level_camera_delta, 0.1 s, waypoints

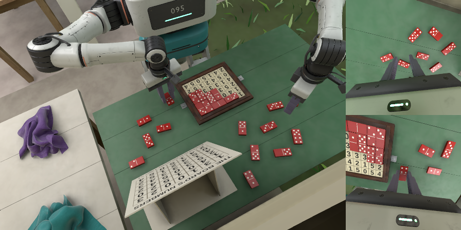R -107 747 479, 1 100 0, -87 0 -49, 26. L 329 722 399, 0 100 0, -67 0 -74, 41. Base. Camera 1574, -10 88 47, 99 12 0

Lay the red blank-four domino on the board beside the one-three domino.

R516483500500490501475 L499499501500501500500 B499500500
